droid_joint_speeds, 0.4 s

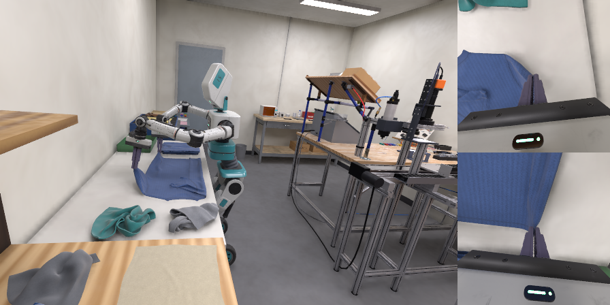R joints 105 21 -113 86 -77 73 -30, 514 -98 888, 5 0 -100, 100 -1 5, 4. L joints 86 49 -71 67 74 -95 -86, 596 419 954, 16 7 -98, 97 -20 14, 4. Torso joints 330. Base. Camera 330 1712 1455, -19 -94 -29, -98 18 9

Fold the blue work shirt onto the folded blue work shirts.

[-0.15, -0.11, 0.01, -0.34, 0.07, 0.05, -0.22, 0.98, -0.12, -0.26, -0.10, -0.33, -0.26, 0.34, -0.18, 0.98, 0.000, 0.000, 0.000, 0.000]
